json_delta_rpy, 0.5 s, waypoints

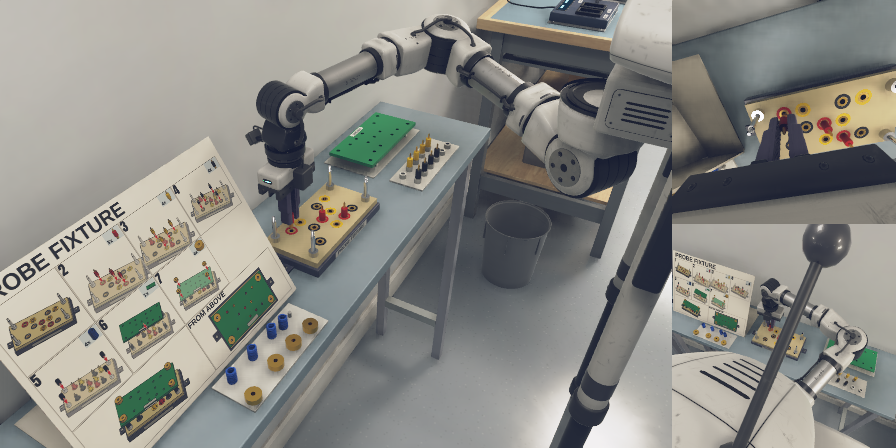R 697 184 64, 0 0 -100, 0 -100 0, 12. Base. Camera 176 874 710, 41 -67 -61, -86 -51 -1

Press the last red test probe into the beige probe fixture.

{"arm": {"position": {"x": 0.3, "y": 0.0, "z": -8.2}, "rotation": {"roll": 0.1, "pitch": -0.1, "yaw": 0.0}, "grip": 0.00}, "base": {"forward": -0.1, "left": 0.2, "turn_left": 0.0}}
